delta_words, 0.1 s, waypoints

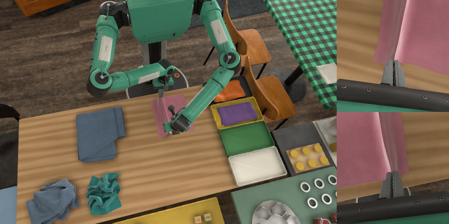R -5 1208 651, -11 95 -29, -95 -19 -24, 3. L 49 1211 443, -23 95 21, 96 18 24, 3. Base. Camera 1293, 3 91 41, 100 -3 0

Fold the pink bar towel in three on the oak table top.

R right 32 up 22 away 8 tipnear 2 tipleft 6 open 1 L right 34 up 21 away 7 tipnear 2 tipleft 7 close 1 B500500500
